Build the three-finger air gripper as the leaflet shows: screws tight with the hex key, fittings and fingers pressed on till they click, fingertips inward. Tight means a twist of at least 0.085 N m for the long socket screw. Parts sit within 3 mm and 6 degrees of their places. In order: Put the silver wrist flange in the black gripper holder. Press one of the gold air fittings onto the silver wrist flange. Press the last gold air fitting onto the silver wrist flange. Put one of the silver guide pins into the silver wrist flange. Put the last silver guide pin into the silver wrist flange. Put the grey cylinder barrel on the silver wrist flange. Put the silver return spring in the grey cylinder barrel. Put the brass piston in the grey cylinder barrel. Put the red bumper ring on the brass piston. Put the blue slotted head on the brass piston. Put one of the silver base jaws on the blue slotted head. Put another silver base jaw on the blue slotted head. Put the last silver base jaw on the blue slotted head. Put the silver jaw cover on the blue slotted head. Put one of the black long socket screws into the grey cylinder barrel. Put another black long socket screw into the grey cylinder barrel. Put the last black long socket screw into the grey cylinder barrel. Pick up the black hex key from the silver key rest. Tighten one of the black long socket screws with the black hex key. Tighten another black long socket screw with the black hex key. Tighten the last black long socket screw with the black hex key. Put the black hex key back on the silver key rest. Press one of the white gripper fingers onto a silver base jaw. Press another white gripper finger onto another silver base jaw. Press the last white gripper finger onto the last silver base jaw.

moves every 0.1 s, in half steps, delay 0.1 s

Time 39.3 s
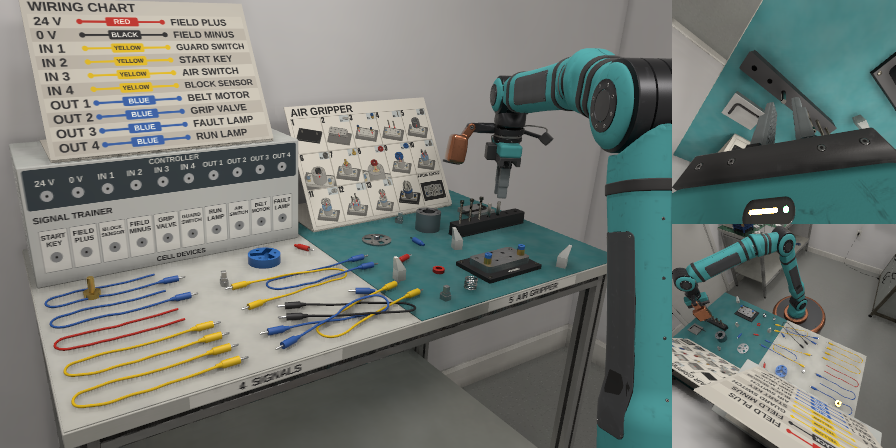C520 R599600575500600500493500400022

hold
R500512498
R500526498
R500538500
R498538500
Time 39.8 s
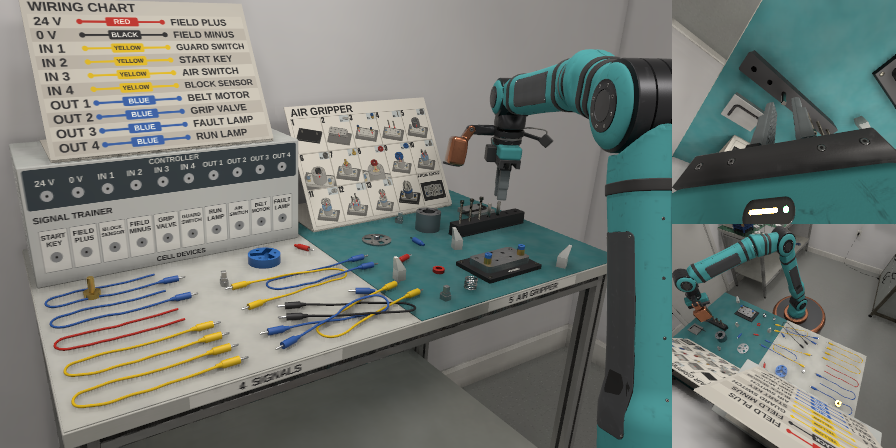C520 R599602574500600500493500400022

R498528500
R498518498500500500477
hold
hold
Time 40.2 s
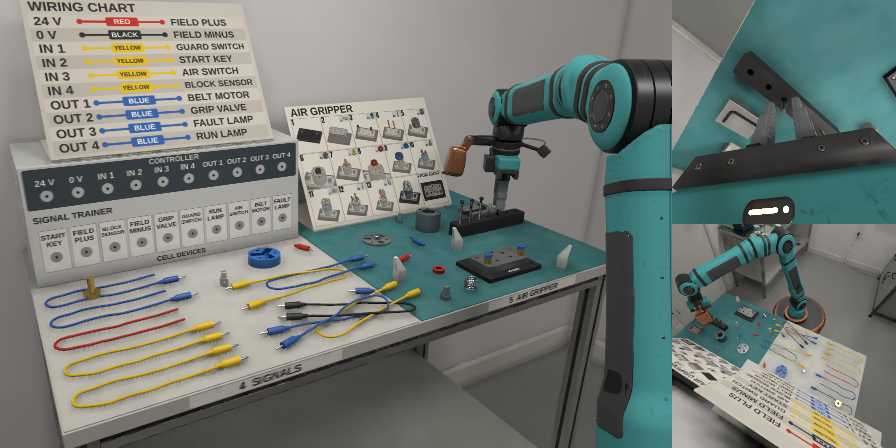C520 R599607575500600500493500400021

R500498498
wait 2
R500482498
R500464498
R500442498
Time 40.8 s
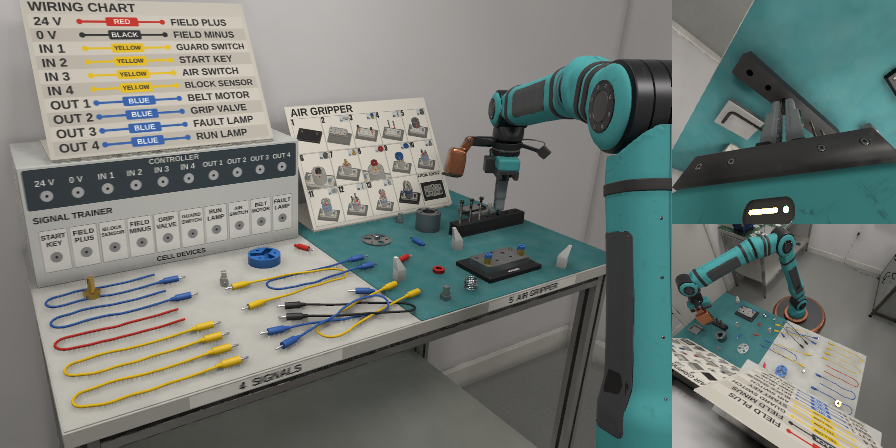C520 R599607575500600500493500400006

R500432498
R498446498
R498466498
hold
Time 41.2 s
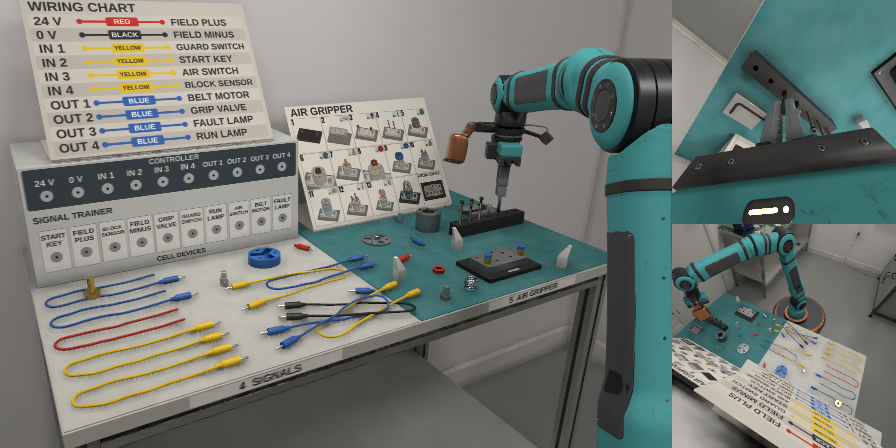C520 R599598575500600500493500400006

hold
hold
hold
R493482474
R487470445
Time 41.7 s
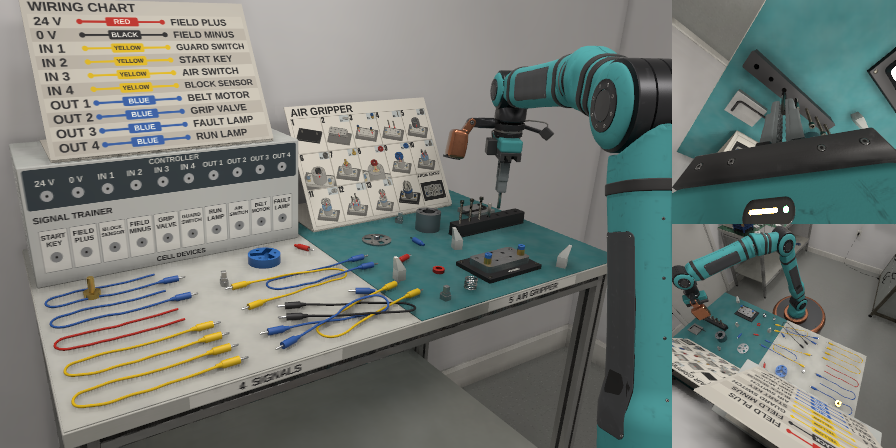C520 R599597575500600500493500400006

R477468405
R471476372
R466492350
R464500338
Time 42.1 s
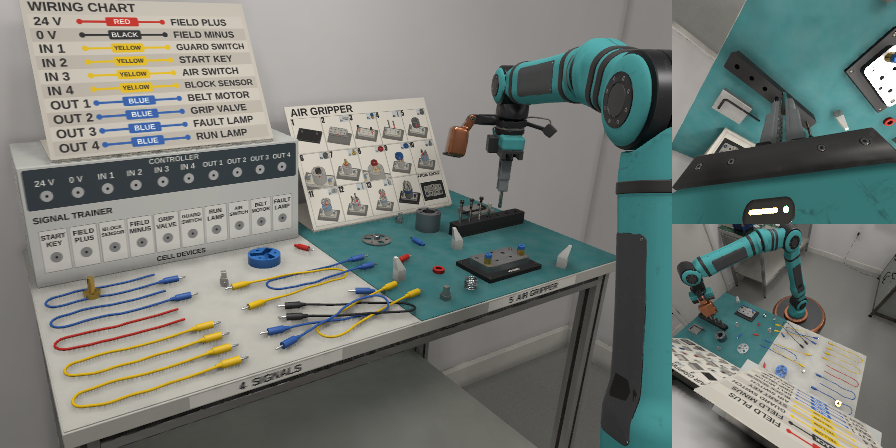C520 R596593560500600500493500400006

R462508336
R464512342
R469520358
R472528380
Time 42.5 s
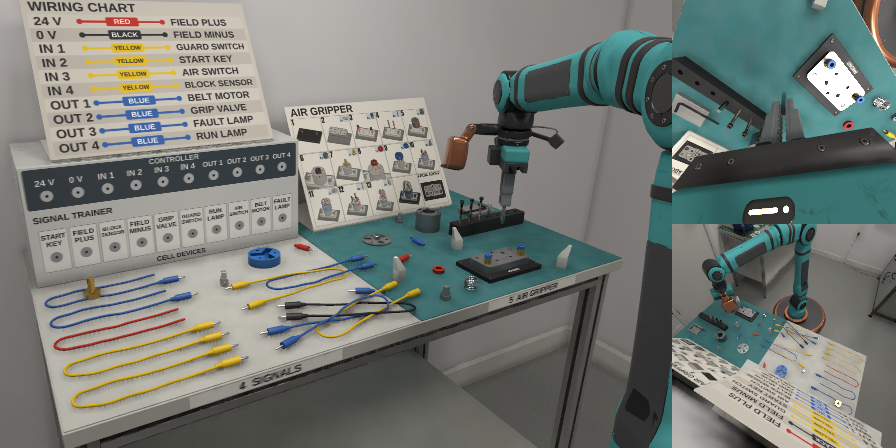C520 R590595534501600500493500400006

R482532417
R490532451
R497522478
R499512490
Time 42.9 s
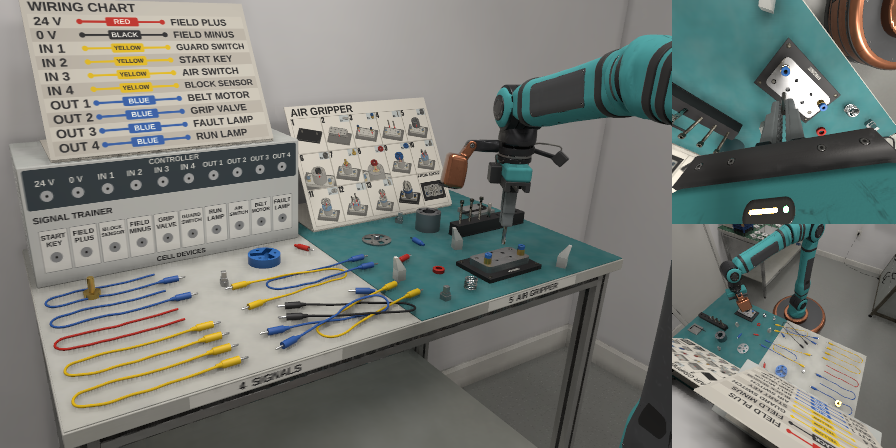C520 R587600521500600500493500400006

hold
hold
hold
R500502498
R500504498
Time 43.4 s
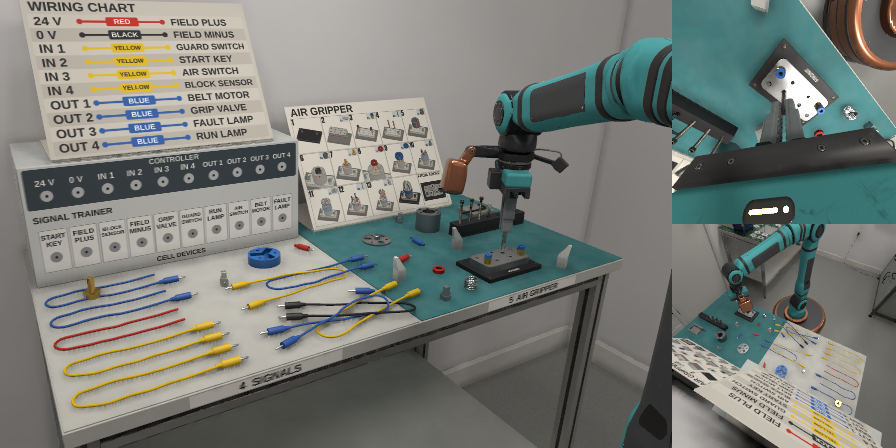C520 R587601520500600500493500400006

R502508498
R502508498
R502508498
R500508498
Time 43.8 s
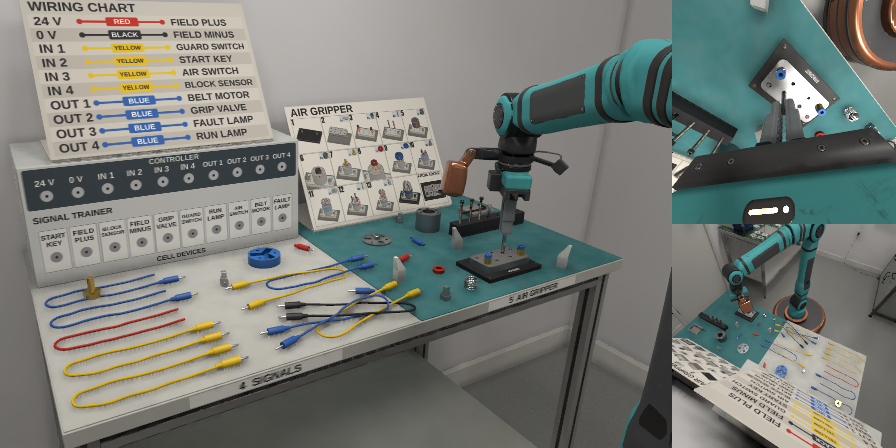C520 R587602521500600500493500400006

hold
R500502498500502500500
hold
hold
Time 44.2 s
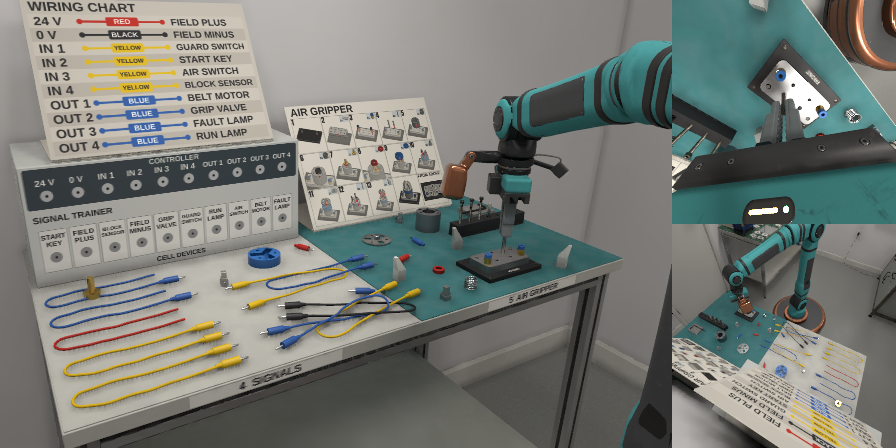C520 R587604520500600500492500400006

hold
R500502498
R500506498
R500508498500498502500
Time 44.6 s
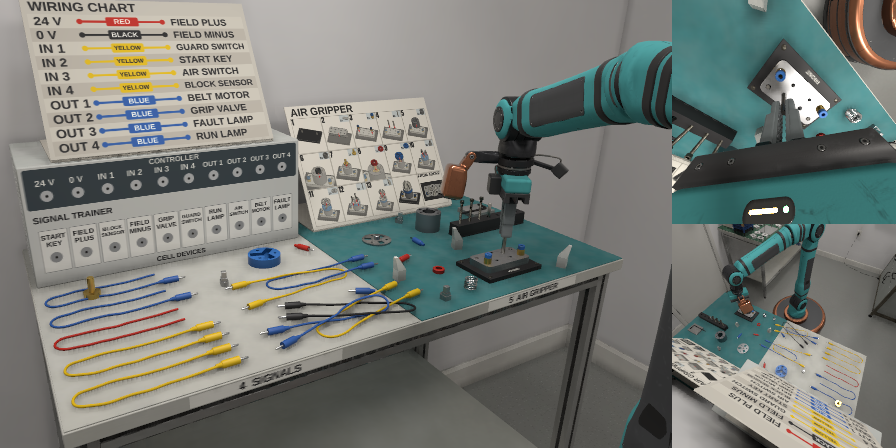C520 R587604520500600500492500400006

R500506498500498502514
R500502498500500500509
R500498498500500500500
R500498498
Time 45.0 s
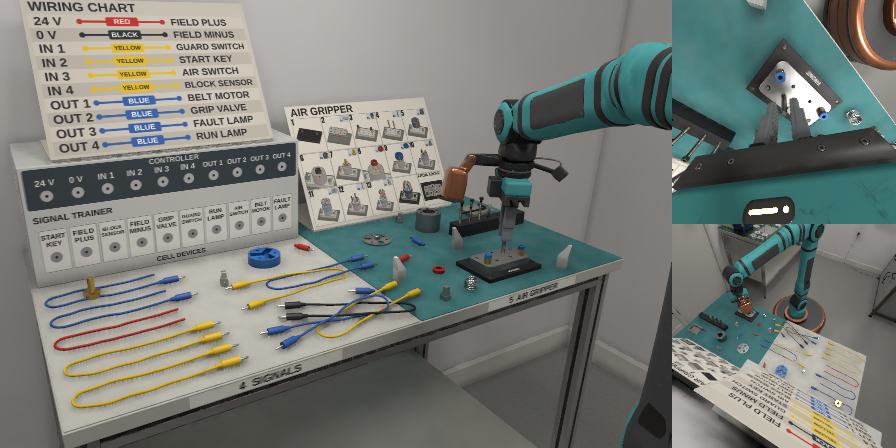C520 R587605520500600500492500400015

hold
hold
R500482498
R500464500
R503438520
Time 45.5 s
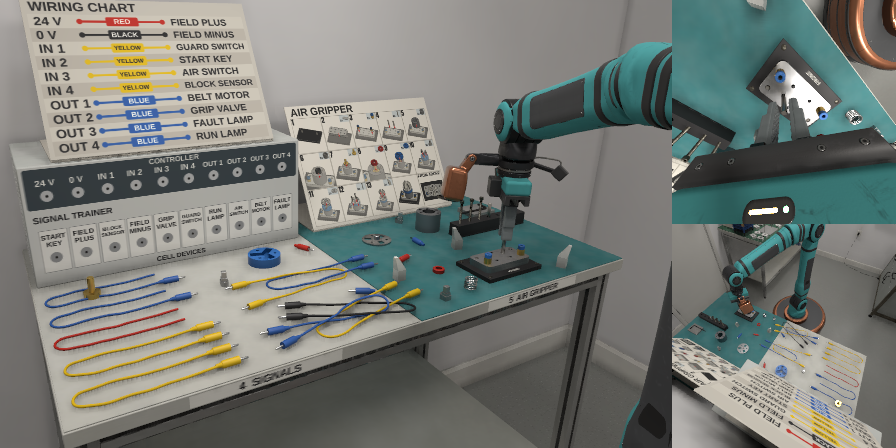C520 R587603520500600500493500400015

R506426546
R510434587500494500500
R514450617500486500507
R517472641500482498500
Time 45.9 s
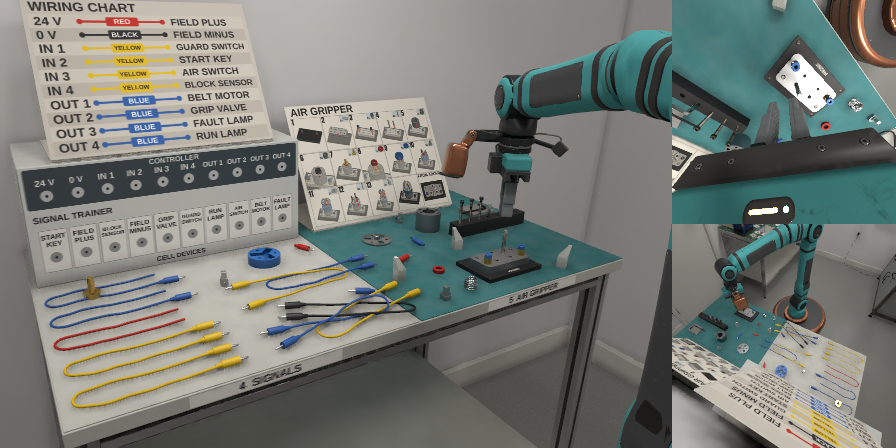C520 R588593531499600500495500400015

R520488653500482498500
R520500655502480498500
R518510651502480500500
R515524631502484500500
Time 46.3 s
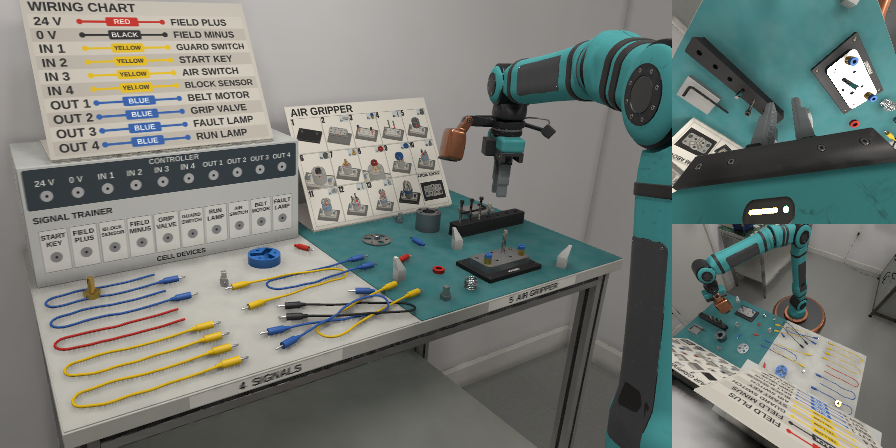C520 R591592556500600500506500400022

R511538607
R506544568
R504538536
R501526512
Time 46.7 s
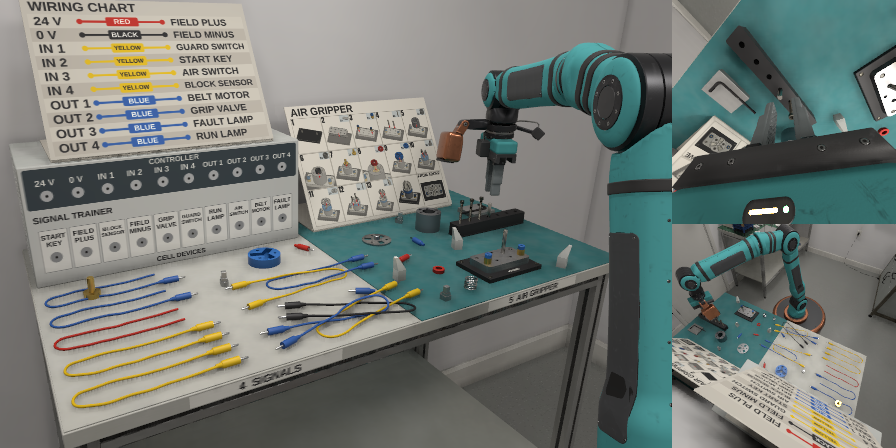C520 R593598571500600500510500401022

hold
hold
hold
hold
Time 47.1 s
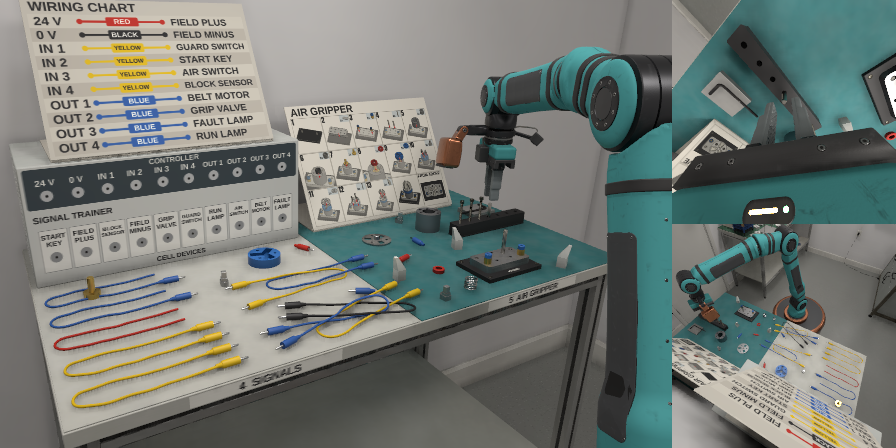C520 R593600571500600500510500401022

hold
R500512498
R500524498
R500538498
R500538498
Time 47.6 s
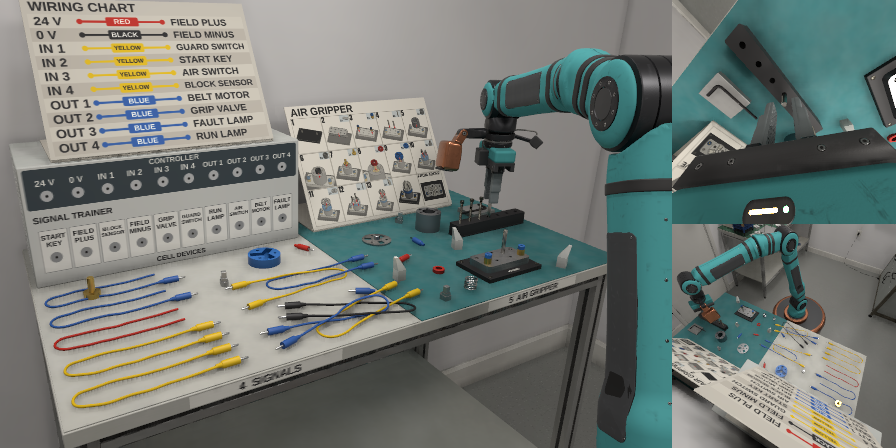C520 R593603571500600500510500401022

R500530498
R500518498500500500478
hold
hold
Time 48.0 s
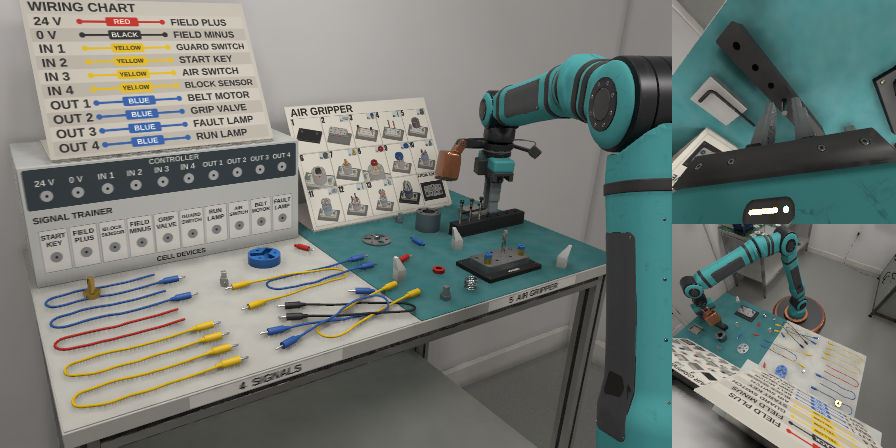C520 R593608571500600500510500401007

hold
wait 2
R498482498
R498464498
R498442496
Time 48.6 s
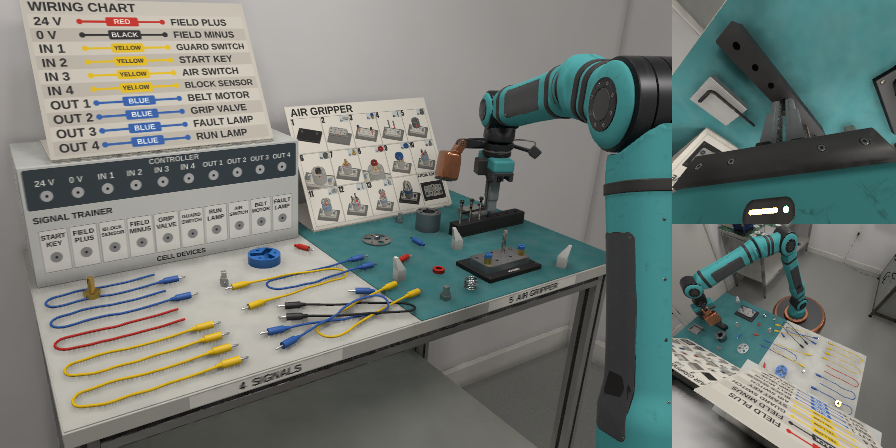C520 R593607571500600500510500401006

R498432496
R500446496
hold
hold
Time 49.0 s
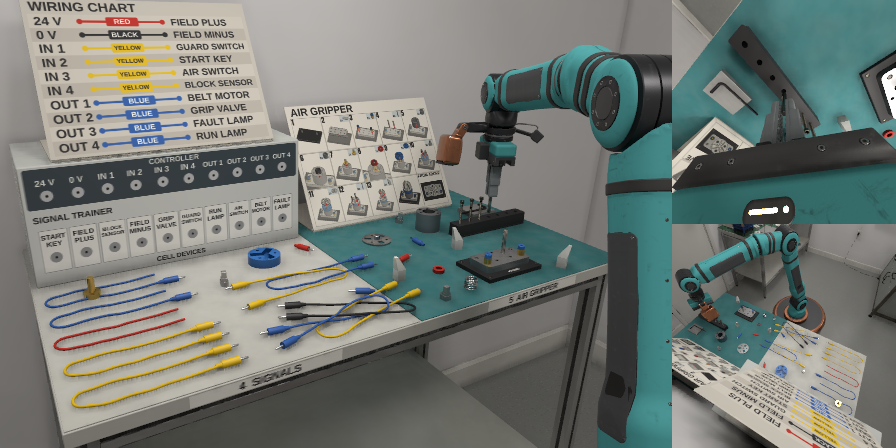C520 R593597571500600500510500401006

hold
hold
R495482480
R490472459
R480466423
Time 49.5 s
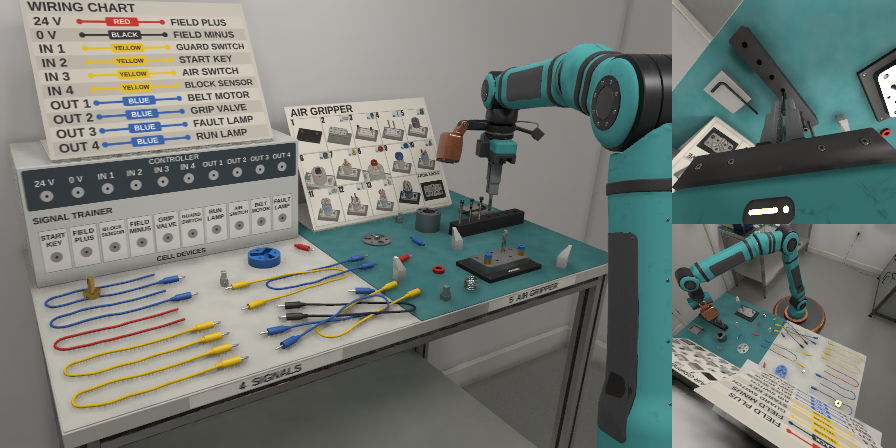C520 R592596569500600500510500401006

R473474396
R467488372
R465496360
R465504354
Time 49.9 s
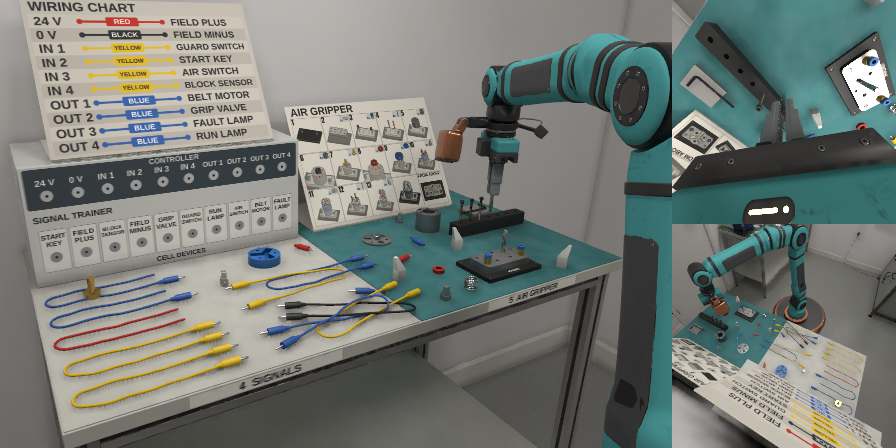C520 R588593553500600500510500400006

R467506354
R467510360
R469514368
R474524385
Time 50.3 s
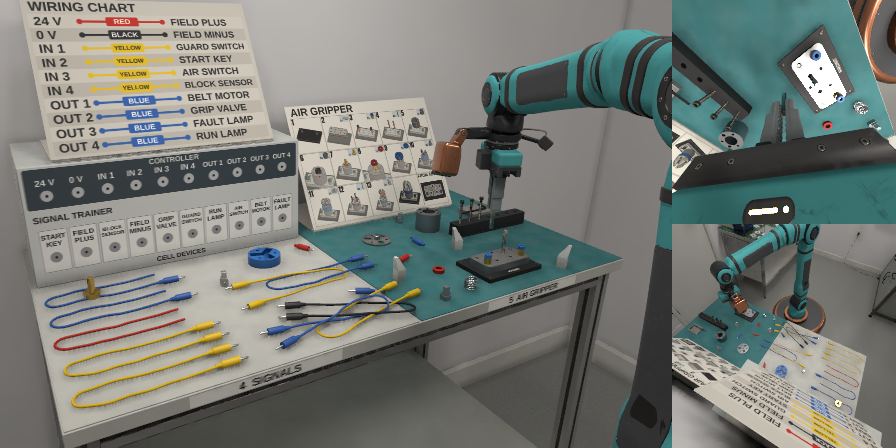C520 R583595528500600500510500401006

R479530407
R485532439
R492530466
hold
